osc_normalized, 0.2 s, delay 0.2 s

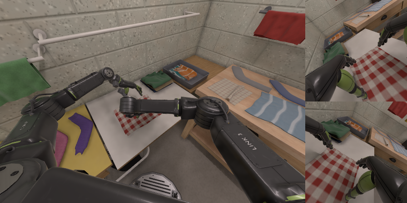R 454 136 87, 14 13 -98, 76 -64 3, 96, tips 15 -10 124, 21 104 125, 4 103 125, -13 104 122, -28 101 104. L 555 248 88, -13 -15 -98, -67 74 -2, 96, tips 15 9 124, 21 -103 125, 4 -104 125, -13 -104 122, -27 -100 105. Base. Head 12 48. Camera 101 19 589, 65 14 -74, 21 -98 0

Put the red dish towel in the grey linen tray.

[-0.009, 0.029, -0.091, -0.001, -0.011, -0.001, -1.00, 0.000, 0.000, 0.000, 0.000, 0.000, 0.000, 0.000, 0.000, 0.000, 0.000, 0.000, 0.000, 0.000, 0.000, 0.000, -0.019, 0.022, -0.090, 0.000, 0.000, 0.000, -0.99, 0.000, 0.000, 0.000, 0.000, 0.000, 0.000, 0.000, 0.000, 0.000, 0.000, 0.000, 0.000, 0.000, 0.000, 0.000, 0.000, 0.000, 0.000, 0.000, 0.000]
